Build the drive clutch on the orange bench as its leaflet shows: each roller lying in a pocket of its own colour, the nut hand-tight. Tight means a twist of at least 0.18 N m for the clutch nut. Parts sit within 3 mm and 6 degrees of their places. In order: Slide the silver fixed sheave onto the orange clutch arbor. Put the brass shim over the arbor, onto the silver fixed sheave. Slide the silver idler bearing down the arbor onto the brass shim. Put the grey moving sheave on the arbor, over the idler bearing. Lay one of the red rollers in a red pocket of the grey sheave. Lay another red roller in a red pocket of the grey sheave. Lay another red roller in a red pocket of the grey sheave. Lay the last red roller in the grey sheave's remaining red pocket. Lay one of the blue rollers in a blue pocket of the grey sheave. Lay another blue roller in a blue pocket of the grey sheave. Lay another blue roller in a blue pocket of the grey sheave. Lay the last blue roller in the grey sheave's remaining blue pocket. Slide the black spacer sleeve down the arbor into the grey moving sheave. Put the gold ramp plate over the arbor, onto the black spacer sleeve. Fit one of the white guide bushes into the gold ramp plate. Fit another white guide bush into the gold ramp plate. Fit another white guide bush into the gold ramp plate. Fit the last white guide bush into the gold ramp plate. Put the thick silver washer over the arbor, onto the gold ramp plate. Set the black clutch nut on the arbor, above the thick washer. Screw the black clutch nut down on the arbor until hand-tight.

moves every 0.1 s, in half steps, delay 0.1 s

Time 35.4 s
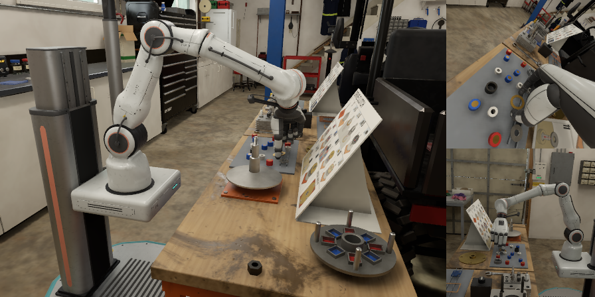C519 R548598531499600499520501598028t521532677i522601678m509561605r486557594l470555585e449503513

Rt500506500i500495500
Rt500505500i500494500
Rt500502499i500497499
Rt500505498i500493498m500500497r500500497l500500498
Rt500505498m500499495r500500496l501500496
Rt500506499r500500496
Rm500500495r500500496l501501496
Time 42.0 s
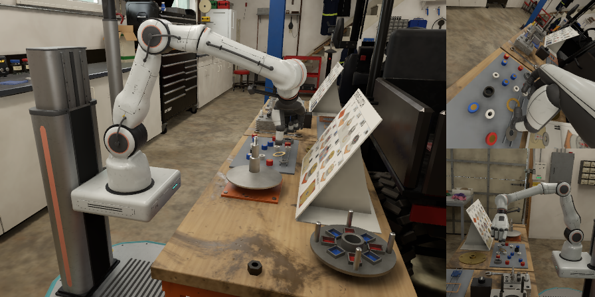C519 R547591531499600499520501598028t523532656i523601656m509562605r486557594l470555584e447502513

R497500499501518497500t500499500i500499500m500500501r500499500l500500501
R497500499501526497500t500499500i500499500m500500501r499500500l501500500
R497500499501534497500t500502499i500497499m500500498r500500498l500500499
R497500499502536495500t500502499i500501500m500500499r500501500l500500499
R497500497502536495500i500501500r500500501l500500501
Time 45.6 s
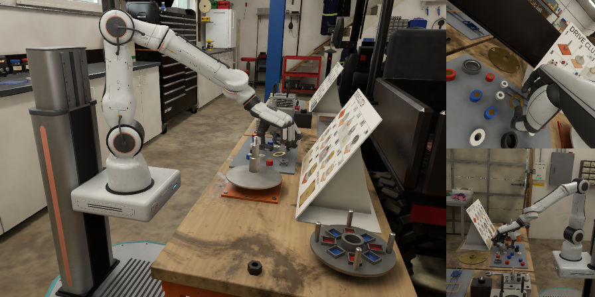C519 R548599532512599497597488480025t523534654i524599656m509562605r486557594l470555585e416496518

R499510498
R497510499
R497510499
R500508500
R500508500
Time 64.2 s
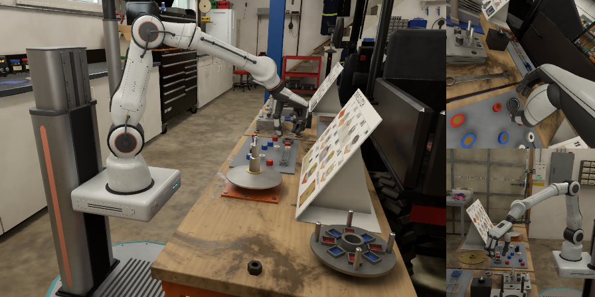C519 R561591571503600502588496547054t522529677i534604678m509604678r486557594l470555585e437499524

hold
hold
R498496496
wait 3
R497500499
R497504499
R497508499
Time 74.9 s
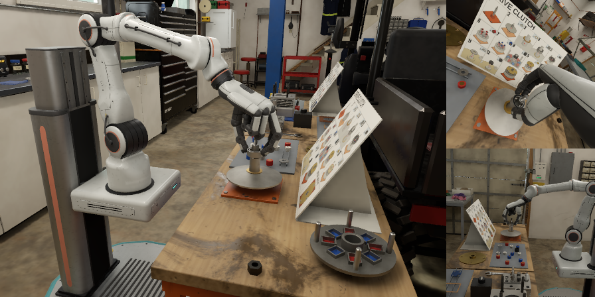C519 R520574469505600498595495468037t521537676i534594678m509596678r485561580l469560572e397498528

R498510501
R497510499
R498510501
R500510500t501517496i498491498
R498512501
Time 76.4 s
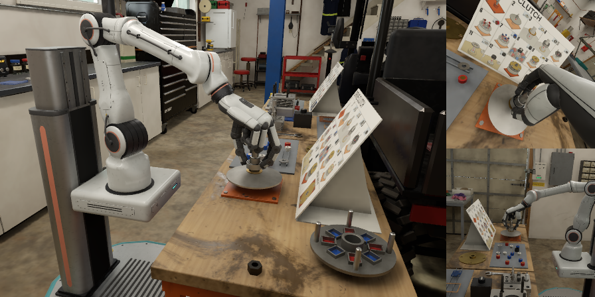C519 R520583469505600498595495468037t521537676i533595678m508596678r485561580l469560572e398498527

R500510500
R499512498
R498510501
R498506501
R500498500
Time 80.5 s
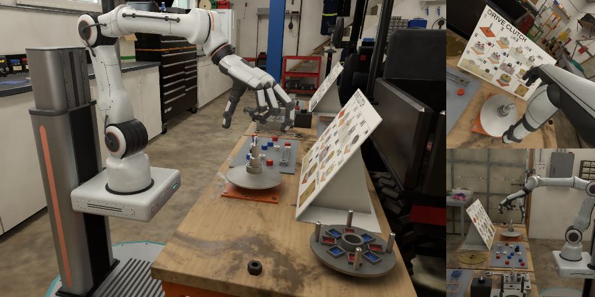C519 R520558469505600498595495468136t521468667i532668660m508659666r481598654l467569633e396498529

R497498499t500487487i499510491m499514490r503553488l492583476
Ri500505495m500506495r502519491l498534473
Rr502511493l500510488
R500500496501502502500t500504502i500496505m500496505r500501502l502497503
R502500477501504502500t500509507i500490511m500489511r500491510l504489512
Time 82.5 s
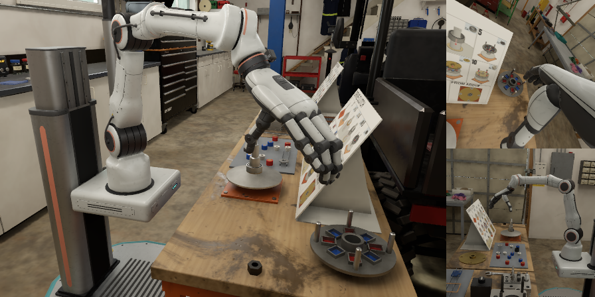C519 R535562411499600502578502438136t521468666i530664667m506665668r482665663l460662635e432499501

R574520459497504499500
R576520458497504499500
R574520459497504497500
R572522460497504497500
R565526465498504496500
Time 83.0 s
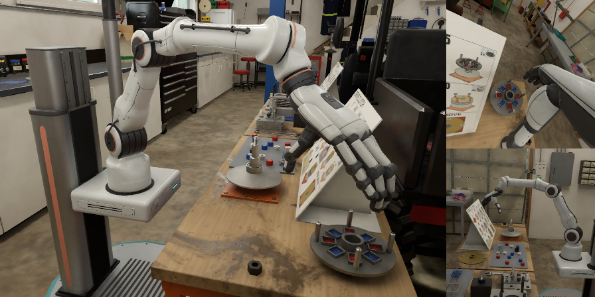C519 R555568399498600502576503435136t521469666i530664667m506665668r482665663l460662635e449509486

R555534470
R534548482497502499500
R515554495
R505542502m500499500
R501526502498500496500
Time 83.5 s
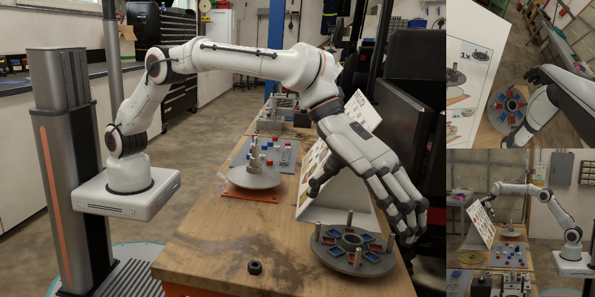C519 R565579393498600502574503433136t521469666i530664667m506665668r482665663l460662635e460520478

R501512502
hold
hold
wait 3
R497496503
hold
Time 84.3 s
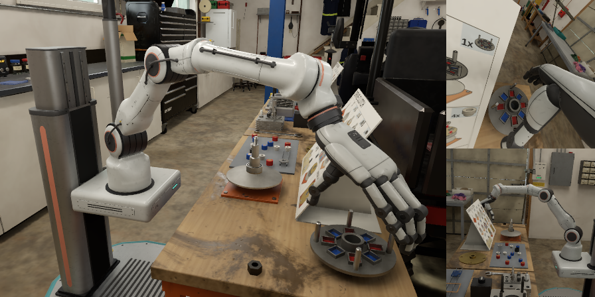C519 R565583393499600501574501433136t521469666i530664667m506664668r482665663l460662635e460519478

hold
hold
R498506501
R498514501
R498526501
R500532500
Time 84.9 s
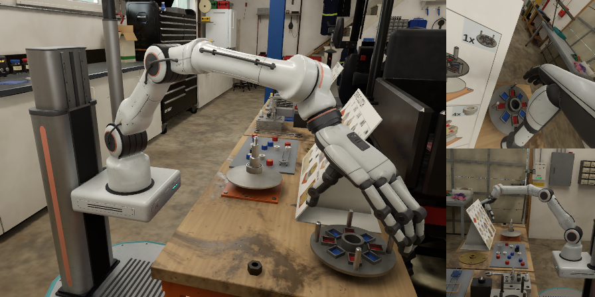C519 R565585393499600501574502433136t521469666i530664667m506664668r482665663l460662635e460519479

R500536500
R500534500
R498530501
R498528501
R498520501
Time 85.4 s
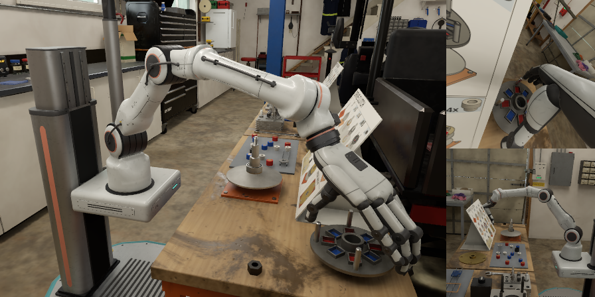C519 R565594393499600501574502433136t521469666i530664667m506664668r482665663l460662635e460520478

R499514503
R499506503
hold
hold
R498496501
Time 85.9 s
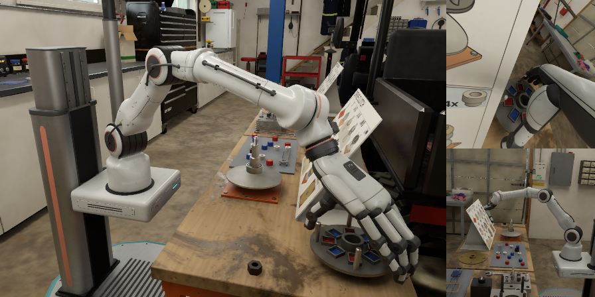C519 R565598393499600501574501433136t521469666i530664667m506664668r482665663l460662635e461520478

Rt500502501i500497502m500498502r500497502l500496503
Rt500505503i500495504m500496504r500495504l500494505
Ri500495504m500495504r500495504
Ri500494503m500494503r500495503l500495503
Rt500502501i500493504m500494503r500494503l500495504
Rt500501501i500494503m500495503r500494503l500495503
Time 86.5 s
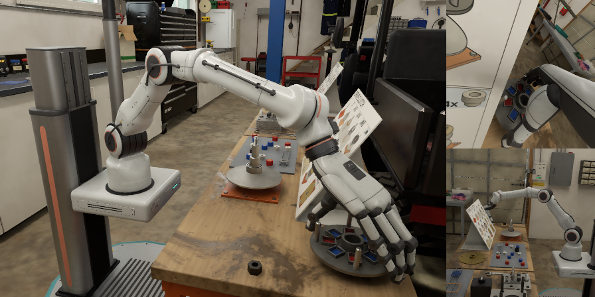C519 R565598393499600501574501433136t521474669i530658672m506659673r483659667l460655641e461520478

Rt500502501i500496503m500496503r500495503l500495504
Rt500504503i500500499m500495503r500496503l500495503
Rt500505503m500500499r500496502l500496503
Rt500505501i500493502m500498500r500494502
Rt500517504i500486506m500494501
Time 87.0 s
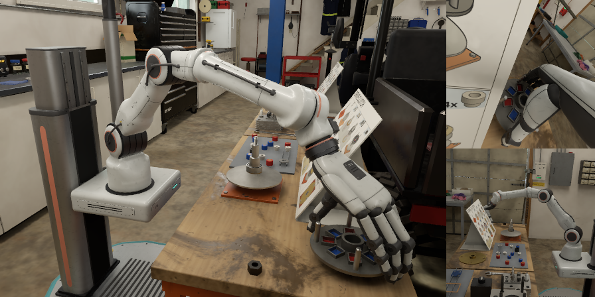C519 R565598393499600501574501433136t521476671i530655673m506654676r483652672l460647646e461520478

Rt500529505i499480507m500489502
Rt500532506i499478506m500488502r500495501
hold
Ri499477506
Rt499530504
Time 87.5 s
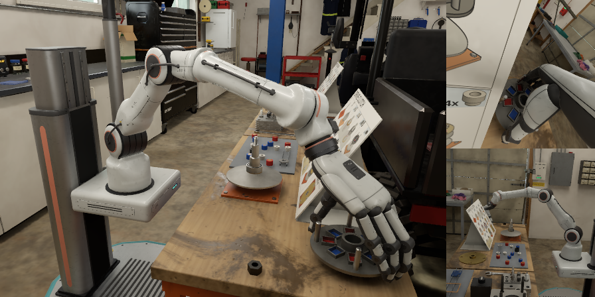C519 R565598393499600501574501433136t522480673i530654674m505654676r482648673l460646646e461520478

hold
hold
Rt497528504m501487502r501494501
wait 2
R500496500
R500492500
R500482500
R500472500t496527503i499476506
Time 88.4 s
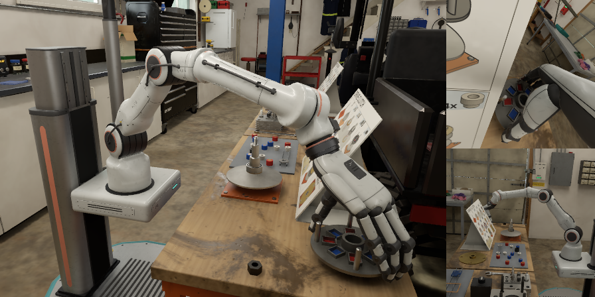C519 R565597393499600502574502433136t523481674i530655674m506655676r482649672l460646646e461520477

R500464500
R500462500
R500468500
R498478501t494525503i498474507m501485502r501492502
R496482502
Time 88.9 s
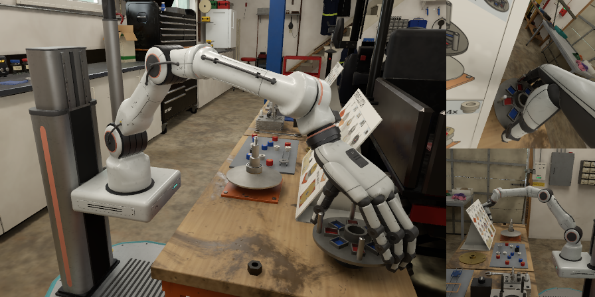C519 R566592393499600501574502433136t523481674i530655674m506656676r482650672l460646647e460520478

hold
hold
hold
hold
R499478503
R499460503
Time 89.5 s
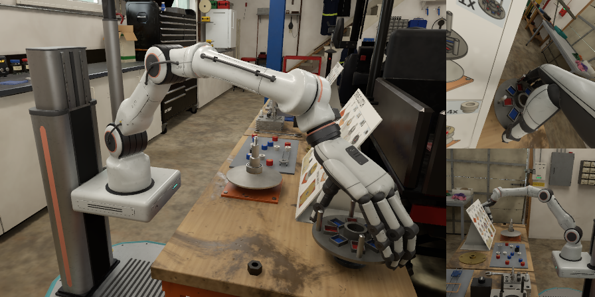C519 R565591393499600501574502433136t522481674i530655674m506655676r482649672l460646647e460519478

R497436503t495524503
R495426503
R486424504
R477432506498500501500
R463442511
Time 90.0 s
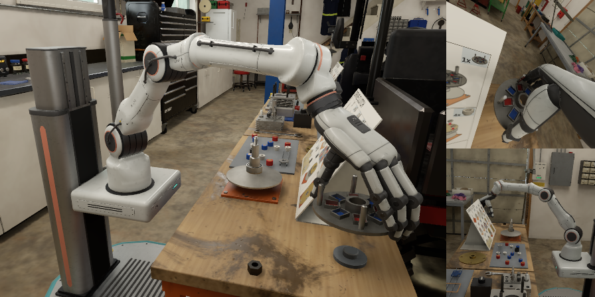C519 R564575393499600501574501433136t521481674i530655674m506655676r482649672l460646647e459518479

R450448516
R442452518
R443452520t495523503m502485502r502492502
R441454521
R441456521
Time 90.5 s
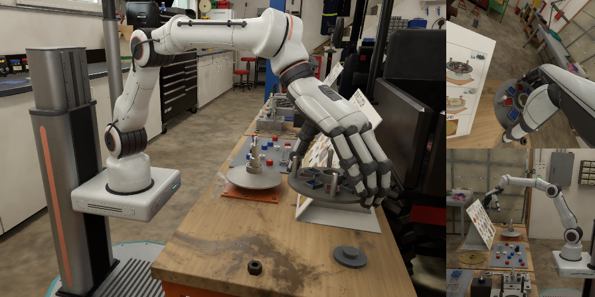C519 R550563397500600500574500433136t521481673i531655674m506655676r483649672l460646647e449509486

R443460524
R446466531
R449472543
R456480551
R460488561
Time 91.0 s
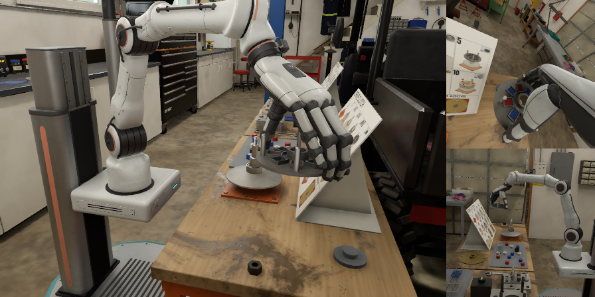C519 R536555406500600500574500433136t521480673i531654675m506655676r483649673l460646647e436501496

R461492562
R461492564t496522503
R461492564
R465492567
R471492566i497474507
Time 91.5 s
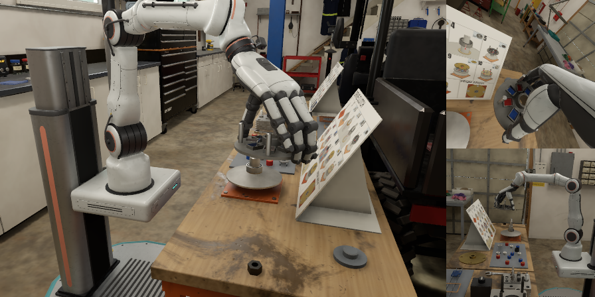C519 R526554421500600500574500433136t521480673i531654675m506655676r483649673l460646647e423496510

R481494568
R491498570
R499500573501498502500
R501498574
R501498574t497522503i497474506r501492502
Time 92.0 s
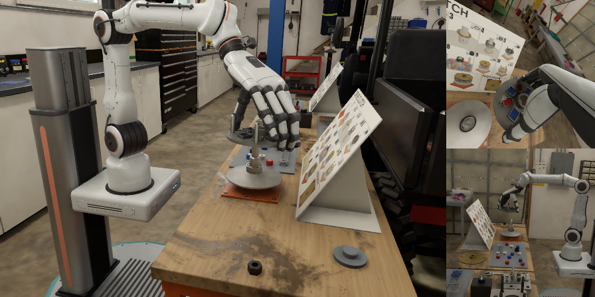C519 R522555441500600499574500433136t521480673i531654675m506654676r483649673l460646647e412496520

R500500571
R501500572
R501498570
R501498568
R500498557
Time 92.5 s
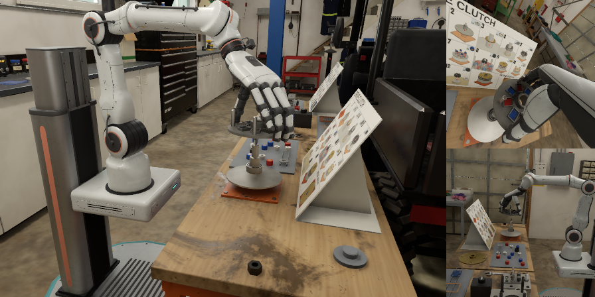C519 R522556461499600499574500433136t521480673i531654675m506654676r483649673l460646647e402497524

R499498545
R498496529
R500496513
hold
Rt498522503i496474506m501485502
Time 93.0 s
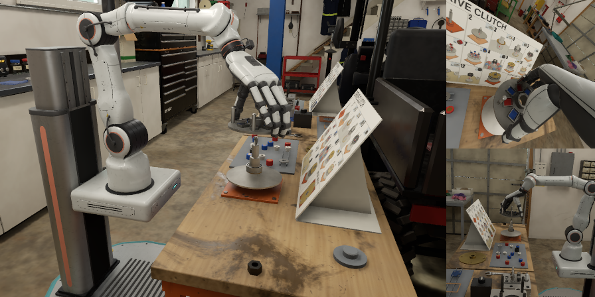C519 R523556470499600500575500433136t521480673i531654675m506654676r483649673l460646647e398497524

hold
hold
hold
R498496501
hold
R500496500
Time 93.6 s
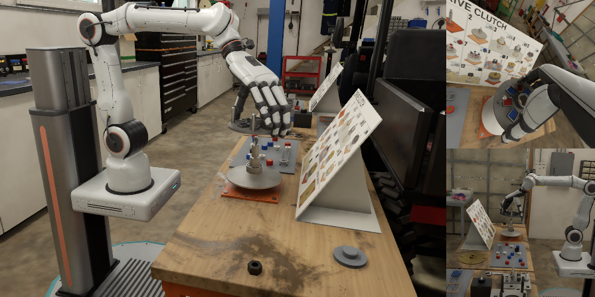C519 R522557470499600500575501434136t523480673i530653675m506654676r482648673l460646647e398497524

Rt495523503r502493502
hold
R497494499
R497498499
R496506500504500498500
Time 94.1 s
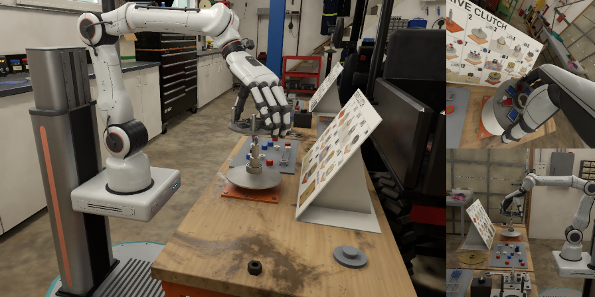C519 R523557470499600500575501434136t522480673i530653675m506654676r482648674l460646647e399497524

R496518500
R497526499502500499500
R498532501
R498534501
R496532500
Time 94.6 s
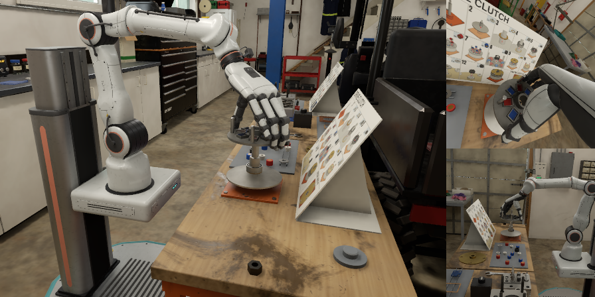C519 R522563470500600503575502434136t522480673i530653675m506654676r482648674l460646647e398497524

R497528499
R499522498
R499514498t494523503i497474506m502486502r503494501
R498506501
hold
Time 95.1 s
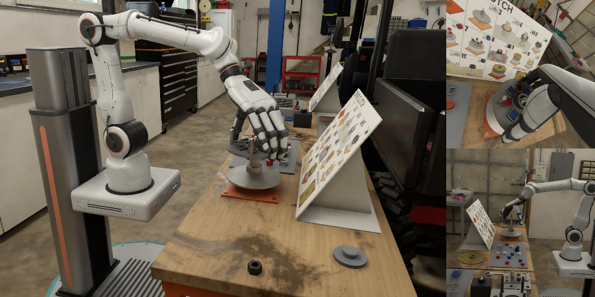C519 R522572470500600503575502434136t522480673i530653675m506654676r483648673l460646647e399497524

hold
R499494498
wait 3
R498498501
R498504501
R498506501
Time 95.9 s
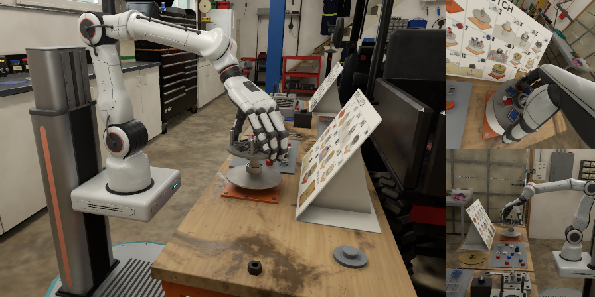C519 R522573470500600502575502434136t521480673i530653675m506654676r483648673l460646647e399497524

R498506501
R500506500
R500506500
R499506498t497523503r502493501
R499510498
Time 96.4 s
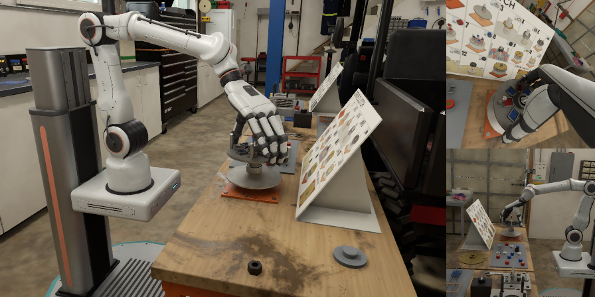C519 R522576470500600502575502434136t521480673i530653675m506654676r483648673l460646647e399497524

R499508498
R499506498
R500504500
R500504500
R499506498
